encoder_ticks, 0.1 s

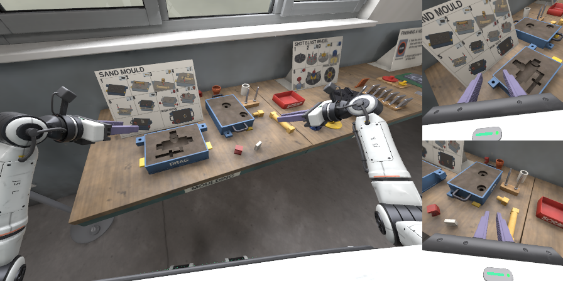R joints 25 40 5 86 -113 74 -38, 610 -380 104, 64 41 -64, 55 -84 1, 21. L joints 20 34 -1 116 -132 81 -4, 566 264 153, 69 -32 -65, -42 -91 0, 60. Torso joints 346. Base. Head -6 48. Camera 148 -8 513, 66 -7 -75, -10 -99 0
2327,2501,2103,3021,767,2890,1613,21,2281,2438,2035,3369,548,2966,2006,60,346,0,0,2048,1980,2599

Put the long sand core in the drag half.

2277,2531,2159,3043,755,2873,1658,54,2281,2438,2035,3369,548,2966,2006,60,346,0,0,2048,1980,2599
